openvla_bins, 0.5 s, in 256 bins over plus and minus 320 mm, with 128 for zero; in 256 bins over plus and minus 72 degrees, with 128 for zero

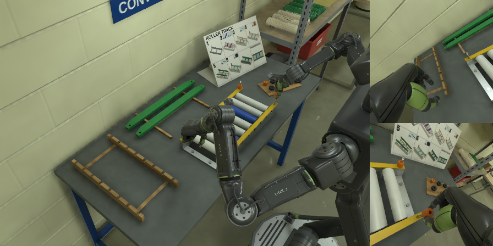R 465 -150 1606, 0 72 70, -1 -70 72, 7, tips 17 31 124, 15 61 125, 7 45 63, -10 43 56, -22 42 50. L 34 71 1195, 0 72 70, 87 34 -36, 17, tips 15 -24 125, 15 -69 126, 6 -43 74, -10 -40 66, -21 -39 60. Base. Camera 1156, 0 -72 -70

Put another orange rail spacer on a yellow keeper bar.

128 130 130 128 128 128 0 128 128 128 128 128 128 128 128 128 128 128 128 128 128 128 128 128 128 128 128 128 46 128 128 128 128 128 128 128 128 128 128 128 128 128 128 128 128 128 128
